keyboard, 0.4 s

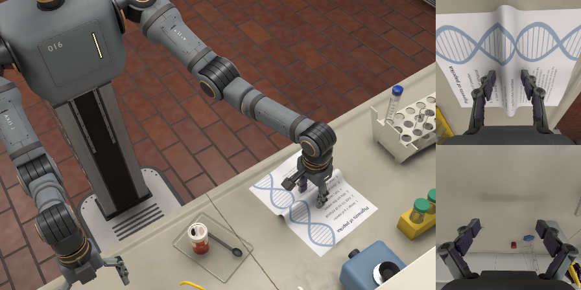R -333 1012 418, 14 96 -23, 85 0 53, 106. L 157 1118 722, 0 100 0, -62 0 79, 53. Camera 2029, -6 78 63, 100 8 0

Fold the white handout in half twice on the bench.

L> r1 x16
